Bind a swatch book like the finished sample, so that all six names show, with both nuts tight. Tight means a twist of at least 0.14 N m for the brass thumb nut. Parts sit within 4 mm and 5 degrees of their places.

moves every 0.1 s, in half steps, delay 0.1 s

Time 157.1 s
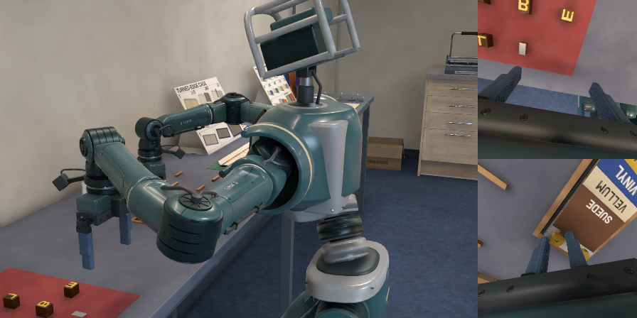C515 R437633617500600499548499412027e495573665 L437613492500600500538500593109e481575434

hold
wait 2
R500502500
hold
hold
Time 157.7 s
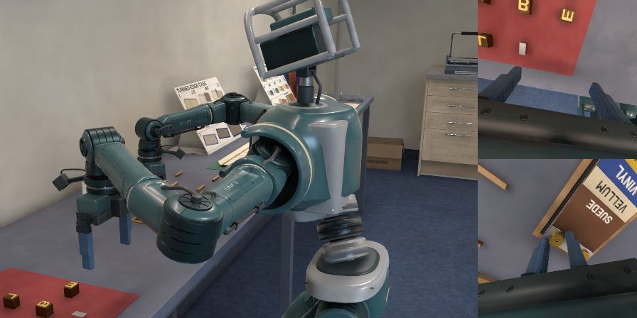C515 R437633617500600500547500412027e495573665 L437613492500600500538500593109e481575434

hold
R500500500500546500483e500494500
R500500500500592500500
R500500500502610500500
R500500500502610500500
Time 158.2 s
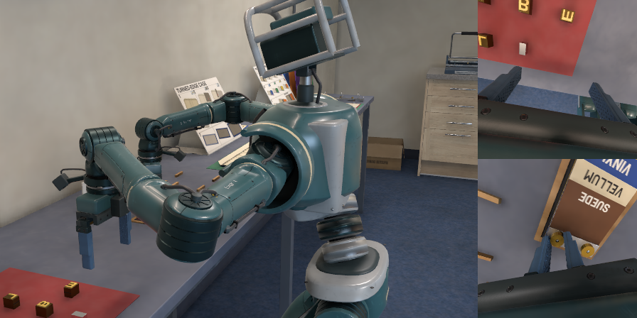C515 R437633617500600499516499401021e495572665 L437613492500600500538500593109e481575434

R500500500502612500500e500490498
R500500500500610500500
R500500500500612500500
R500498500502610500500
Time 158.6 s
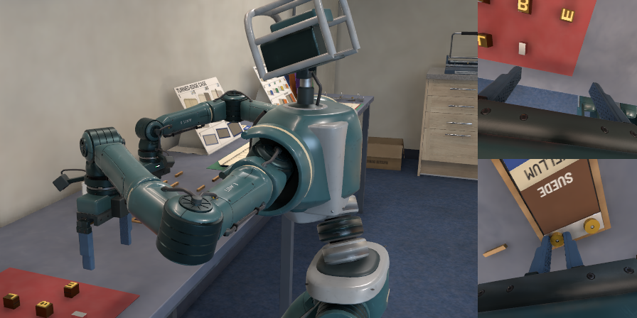C515 R437633617500600499438500421020e495571665 L437613492500600500538500593109e481576434

R500498500502612500500
R500500498502612500500
R500500500500610500500
R500500500500606500500
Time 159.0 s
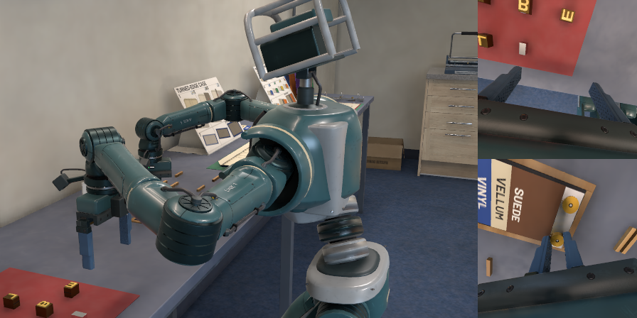C515 R437633617500600500400500492020e495570665 L437613492500600500538500593109e481576434

R500500500500582500500e500492500
R500498500500552500500
R498498500500540498500
R498500500500538498500
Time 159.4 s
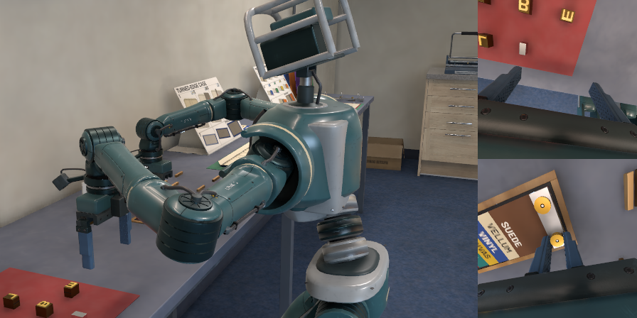C515 R437633617500600500414500550020e495569665 L437613492500600500538500593109e481575434

R498500500500536500500
R500500500500540500500
R498498500500568500500
R498498500502594500500
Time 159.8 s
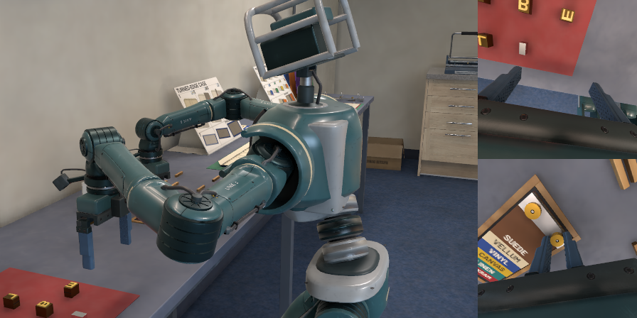C515 R437633617500600499432501573020e495569665 L437613492500600500538500593109e481575434

R498498500502608500500e500490498
R498498500502612500500
R498498500502612500500
R498498500502604502500
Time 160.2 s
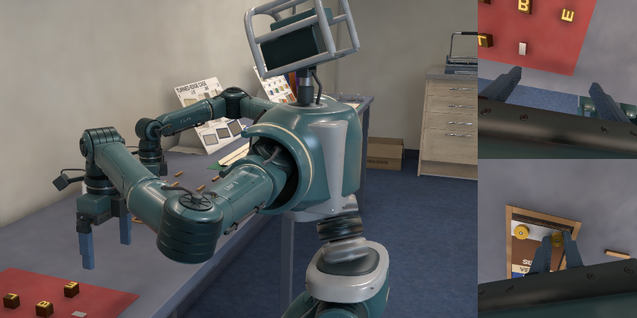C515 R437633617501600499501501600020e495568665 L437613492500600500538500593109e481575434

R498498500502582502500
R498498500502554500500
R498498502502538500500
R498498502500536500500e500490498
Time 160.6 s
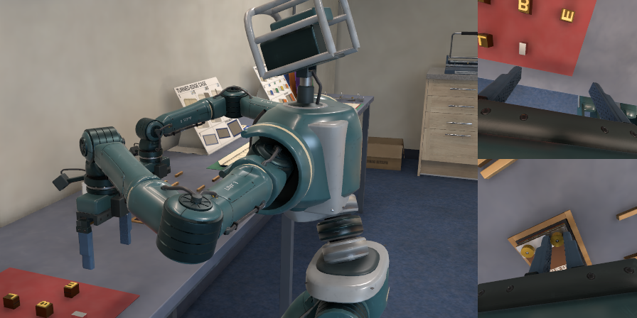C515 R437633617500600499558501582020e495567664 L437613492500600500538500593109e481575434

R498500502500536500500
R498498502502542500500
R498498502502568500500
R498498502502594500500
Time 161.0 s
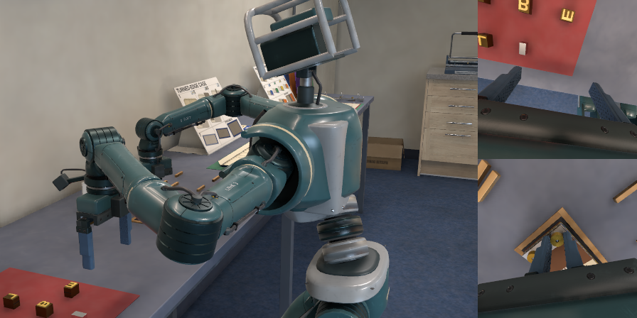C515 R437633617500600499579500562020e495566664 L437613492500600500538500593109e481576434

R498500502502608500500
R498498502502610500500
R498498502502610500500
R500498502502604498500e497486494
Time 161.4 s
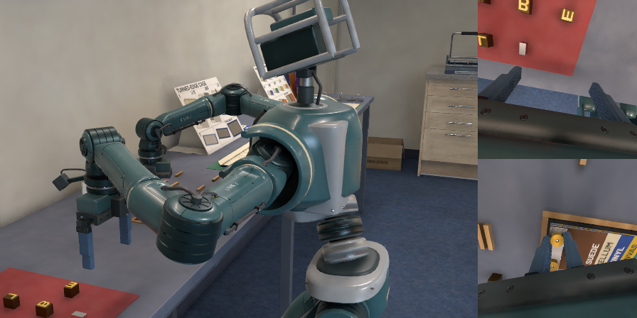C515 R437633617500600499600500491020e495565664 L437613492500600500538500593109e481575434

R500498502500564498500
R500498500500524500500
hold
hold
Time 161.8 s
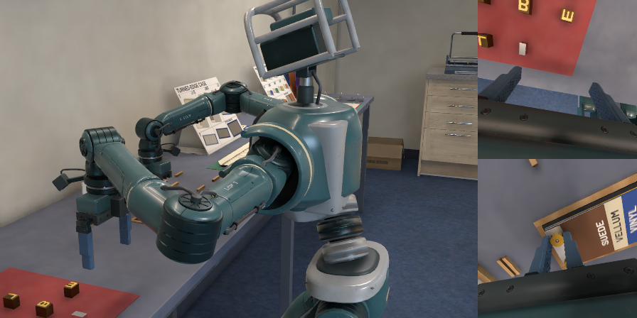C515 R437633617500600499583500445020e495563664 L437613492500600500538500593109e481575434

R500500500500500500500
hold
R500500500500474500514
R500500500500426500507
R500500500500394500500
R500500500498384500500
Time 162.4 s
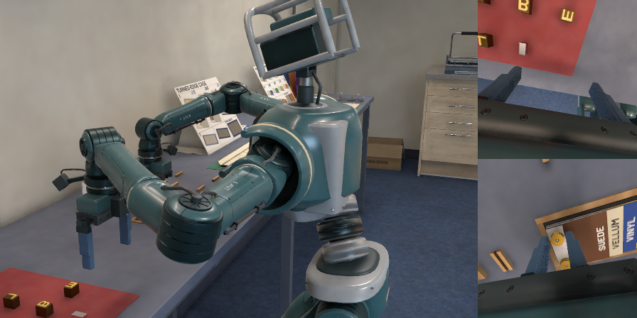C515 R437633617500600500594500467027e495564664 L437613492500600500538500593109e481575434

R500500500498382500500
R500502500500382500500
R500502500500382500500
R498500500498380500500e500502500
